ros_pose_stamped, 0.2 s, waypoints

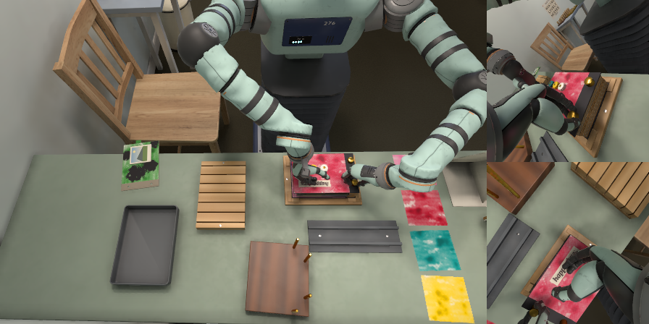R 550 -1 90, 18 80 -57, -13 -55 -82, 36, tips 13 15 105, 20 63 105, 6 63 105. L 552 100 72, 0 0 -100, 43 90 0, 10, tips 14 -27 104, 20 -49 106, 5 -50 106. Base. Camera 892 -164 883, -45 -6 -89, -2 100 -5
right_pose: {position: {x: 0.5495, y: -0.0010, z: 0.0904}, orientation: {x: -0.880, y: 0.099, z: -0.050, w: 0.462}}
right_gripper: {position: 0.0358}
right_thumb: {thumb_x: 0.0129, thumb_y: 0.0149, thumb_z: 0.1049}
right_index: {index_x: 0.0198, index_y: 0.0634, index_z: 0.1053}
right_middle: {middle_x: 0.0058, middle_y: 0.0631, middle_z: 0.1049}
left_pose: {position: {x: 0.5524, y: 0.1000, z: 0.0725}, orientation: {x: 0.223, y: 0.975, z: 0.002, w: 0.000}}
left_gripper: {position: 0.0098}
left_thumb: {thumb_x: 0.0139, thumb_y: -0.0271, thumb_z: 0.1044}
left_index: {index_x: 0.0198, index_y: -0.0494, index_z: 0.1057}
left_middle: {middle_x: 0.0047, middle_y: -0.0496, middle_z: 0.1056}
base: {forward: 0.0000, left: 0.0000, turn_left: 0.000}

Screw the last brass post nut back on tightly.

right_pose: {position: {x: 0.5501, y: -0.0016, z: 0.0883}, orientation: {x: -0.879, y: 0.098, z: -0.051, w: 0.464}}
right_gripper: {position: 0.0398}
right_thumb: {thumb_x: 0.0129, thumb_y: 0.0154, thumb_z: 0.1048}
right_index: {index_x: 0.0198, index_y: 0.0636, index_z: 0.1054}
right_middle: {middle_x: 0.0063, middle_y: 0.0705, middle_z: 0.1054}
left_pose: {position: {x: 0.5534, y: 0.0987, z: 0.0738}, orientation: {x: 0.397, y: 0.918, z: 0.002, w: 0.000}}
left_gripper: {position: 0.0000}
left_thumb: {thumb_x: 0.0129, thumb_y: -0.0311, thumb_z: 0.1033}
left_index: {index_x: 0.0198, index_y: -0.0464, index_z: 0.1047}
left_middle: {middle_x: 0.0047, middle_y: -0.0476, middle_z: 0.1046}
base: {forward: 0.0001, left: 0.0001, turn_left: 0.000}
